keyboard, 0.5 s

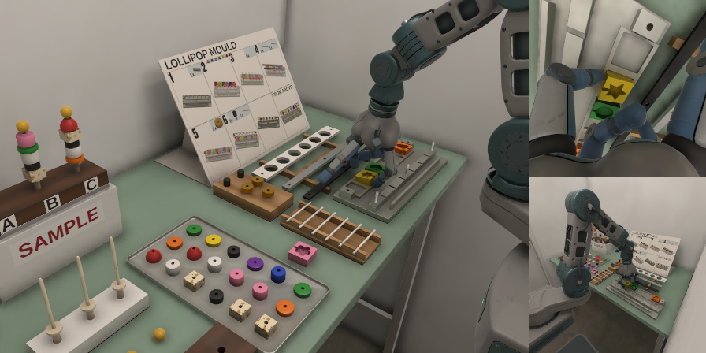R 262 549 939, -4 99 10, -50 -10 86, 59, tips 0 -39 157, 129 0 133, 0 39 158, 23 0 99. Base. Camera 1434, 2 52 85, 100 -4 0

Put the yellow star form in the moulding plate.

> a1 w2 x3 thumb 0 3 0
